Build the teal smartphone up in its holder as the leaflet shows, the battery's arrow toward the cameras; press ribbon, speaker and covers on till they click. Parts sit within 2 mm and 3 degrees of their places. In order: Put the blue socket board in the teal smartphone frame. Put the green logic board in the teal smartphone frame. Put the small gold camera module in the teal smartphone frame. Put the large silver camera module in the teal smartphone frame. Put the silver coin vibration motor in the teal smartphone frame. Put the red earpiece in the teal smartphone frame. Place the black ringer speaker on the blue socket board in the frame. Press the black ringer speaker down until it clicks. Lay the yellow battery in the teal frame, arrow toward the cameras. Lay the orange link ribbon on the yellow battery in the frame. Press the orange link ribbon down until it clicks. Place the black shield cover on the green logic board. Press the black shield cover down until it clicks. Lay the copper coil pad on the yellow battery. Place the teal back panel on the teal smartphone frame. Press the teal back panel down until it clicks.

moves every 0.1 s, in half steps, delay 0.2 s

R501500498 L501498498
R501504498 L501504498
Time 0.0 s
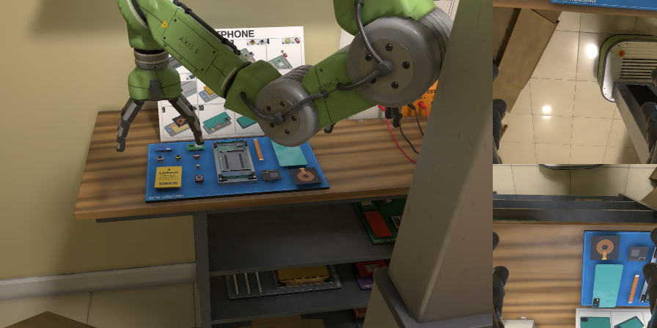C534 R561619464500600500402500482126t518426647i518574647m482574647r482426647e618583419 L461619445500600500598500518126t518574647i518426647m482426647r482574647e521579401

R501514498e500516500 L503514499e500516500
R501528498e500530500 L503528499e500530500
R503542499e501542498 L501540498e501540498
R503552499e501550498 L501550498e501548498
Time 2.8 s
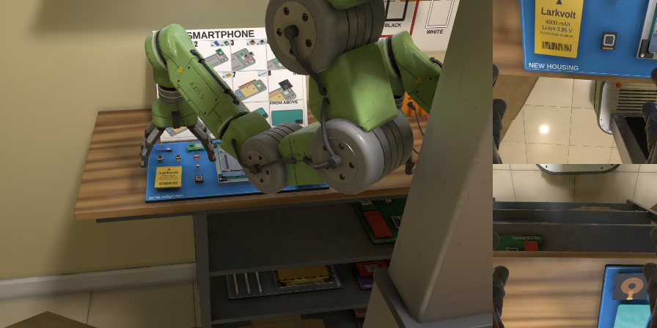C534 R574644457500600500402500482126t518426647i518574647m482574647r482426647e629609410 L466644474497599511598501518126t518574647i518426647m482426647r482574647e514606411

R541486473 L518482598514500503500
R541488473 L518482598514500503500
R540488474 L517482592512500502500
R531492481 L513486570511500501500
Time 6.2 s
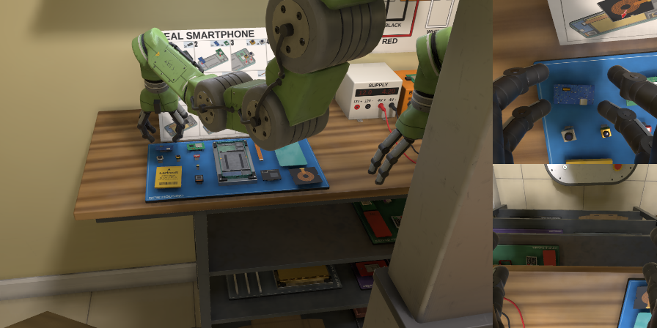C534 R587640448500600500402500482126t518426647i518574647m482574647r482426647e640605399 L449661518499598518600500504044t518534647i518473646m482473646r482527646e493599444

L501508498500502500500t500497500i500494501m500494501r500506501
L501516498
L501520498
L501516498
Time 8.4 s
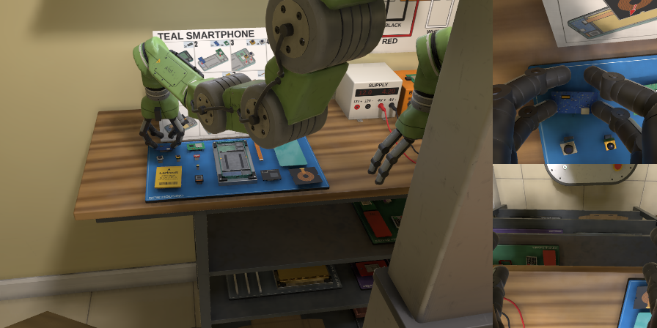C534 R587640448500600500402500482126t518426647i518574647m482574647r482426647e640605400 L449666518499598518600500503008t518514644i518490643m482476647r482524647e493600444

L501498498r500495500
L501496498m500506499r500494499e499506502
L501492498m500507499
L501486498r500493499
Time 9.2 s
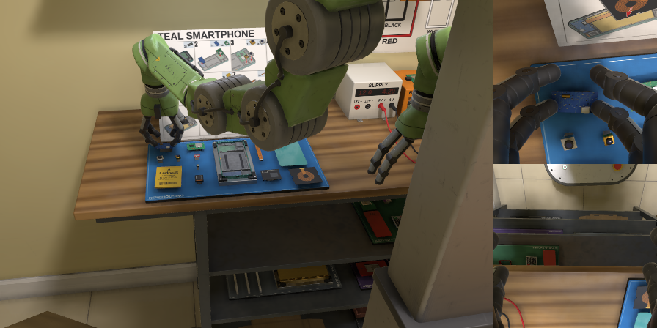C534 R587640448500600500402500482126t518426647i518574647m482574647r482426647e640605400 L449662518499598518600500503024t518520647i518480647m482476648r482524648e493600444

L501484498
Lm500511496r500489496
hold
Lm500512496r500488496
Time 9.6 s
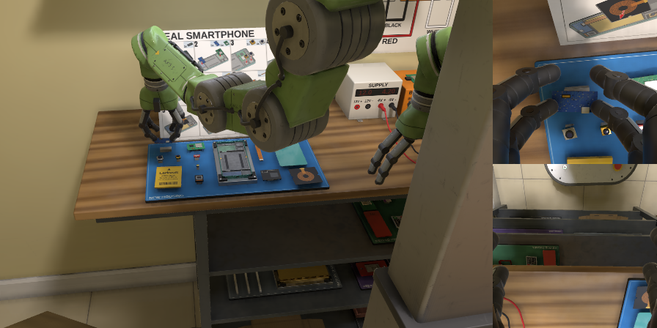C534 R587640448500600500402500482126t518426647i518574647m482574647r482426647e640605400 L449659518499598518600500503024t518520647i518480647m482476648r482524648e493599444

Lm500512495r500487495
L510496494m500513495
L523494483r500486495
L546494468497498501500m500514495r500485495
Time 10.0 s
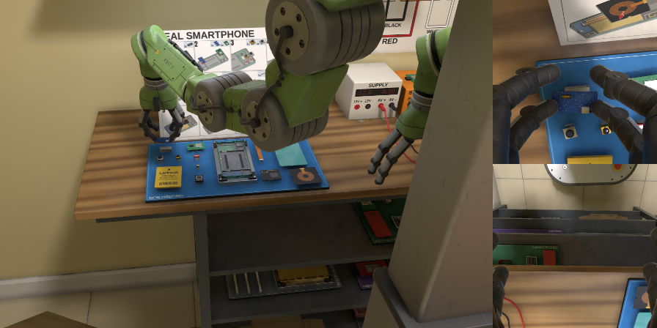C534 R587640448500600500402500482126t518426647i518574647m482574647r482426647e640605400 L449659518499598518600500503024t518520647i518480647m482476647r482524647e494600443

L571492453497494501500m500515495
L585494443497494501500m500516495r500484494
L590498438496494500500
L593500438497494498500m500517494r500483494
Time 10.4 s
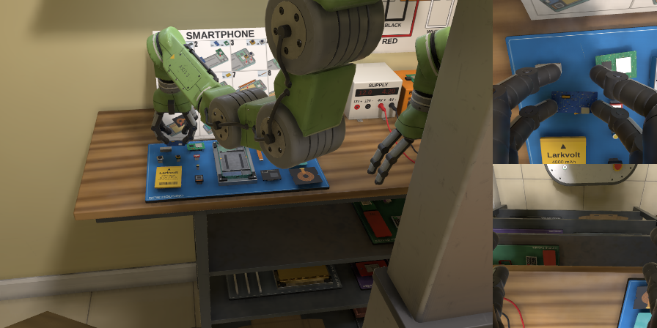C534 R587640448500600500402500482126t518426647i518574647m482574647r482426647e640605400 L465658507498599517600501507024t518520647i518480647m482476647r482524647e504606433

L593500438497494498500m500518494r500482494
L590504438497492498500
L589506440497492498500m500519494r500481494e546516432
L575508448m500520493r500481493e535514442
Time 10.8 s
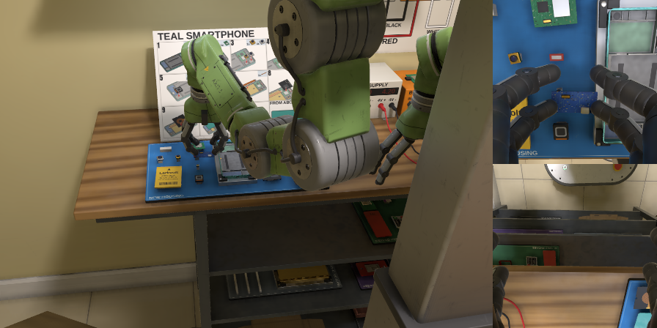C534 R587640448500600500402500482126t518426647i518574647m482574647r482426647e640605400 L484658494497599515599501512024t518520647i518480647m482476647r482524647e517610417

L553512463497498498500r500480493
L530512480497498498500m500521493r500479493
L511506493
L502502497m500522492r500478492
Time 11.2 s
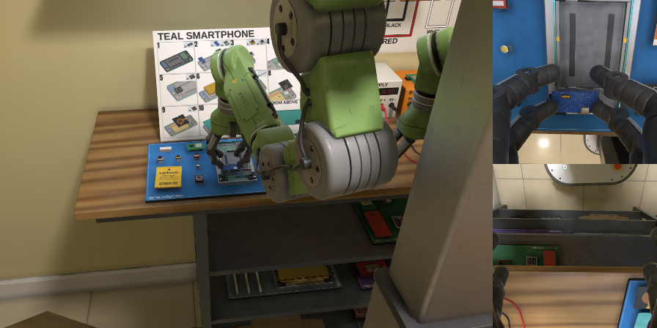C534 R587640448500600500402500482126t518426647i518574647m482574647r482426647e640605400 L494660487497599513599501514024t518520647i518480647m482476647r482524647e522612408

Lm500523492
Lr500477492
Lm500524491r500477491
Lr500476491
L500502500m500525491r500475491
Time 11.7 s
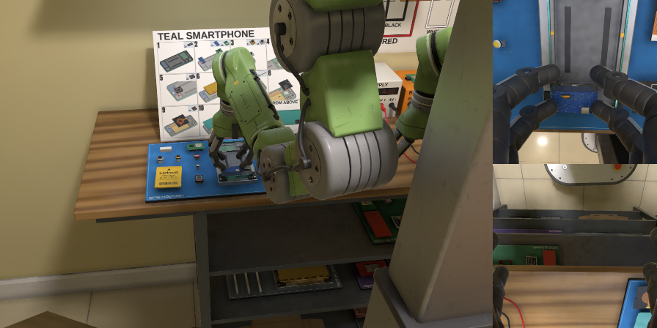C534 R587640448500600500402500482126t518426647i518574647m482574647r482426647e640605400 L494660487497599513599501514024t518520647i518480647m482476647r482524647e522612407

L500508500m500525490r500475490
L500510500m500526490r500474490
L500508500m500527490
L501504498m500527489r500473489
Lm500528489
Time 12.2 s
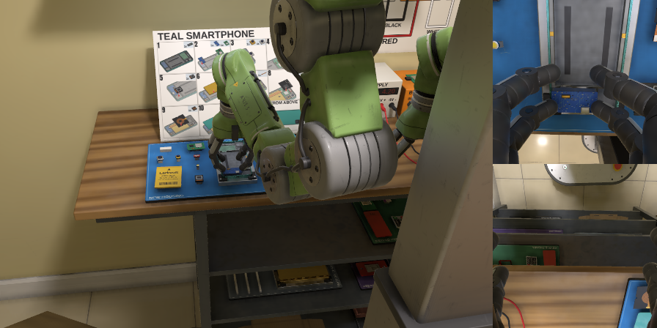C534 R587640448500600500402500482126t518426647i518574647m482574647r482426647e640605400 L494662487497599513599501514024t518520647i518480647m482476647r482524647e522613408

Lr500472489
Lm500529488r500471488
hold
Lm500530488r500470488
Lm500530487r500470487
Lm500531487r500469487
L498500499500498500500
Lm500532486r500468486
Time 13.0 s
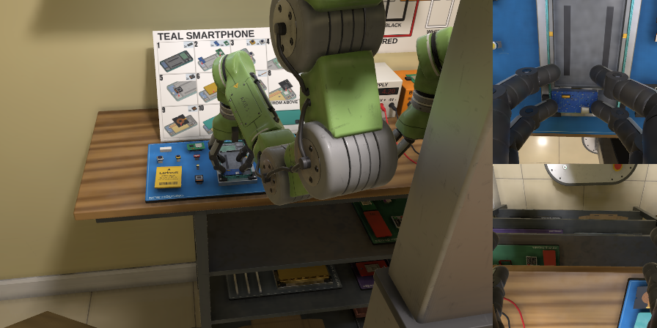C534 R587640448500600500402500482126t518426647i518574647m482574647r482426647e640605400 L494662487497599513599501514024t518520647i518480647m482476647r482524647e522613407

hold
L500498500m500533485r500467486
Lr500467485
Lm500534485r500466485
Lm500535484r500466484
Lr500465484
Lt500506500i500494500m500530485r500470486
L501498498t500512500i500489500m500524487r500476488
Lt500514500i500486500m500519489r500481489
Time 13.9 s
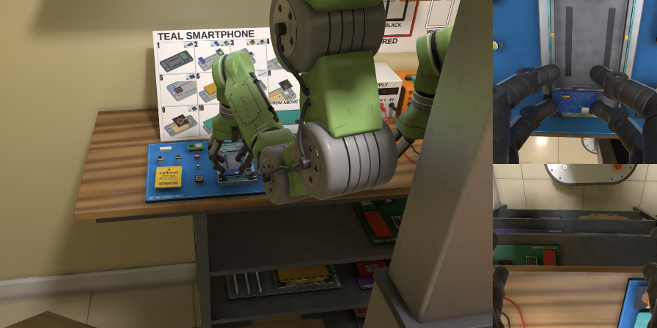C534 R587640448500600500402500482126t518426647i518574647m482574647r482426647e640605400 L494662487497599513599501515025t518520647i518479647m482476647r482524647e522613408

Li500490500m500517490r500483490
Lm500515492r500484491
Lm500514494r500486493
Lm500512495r500487495
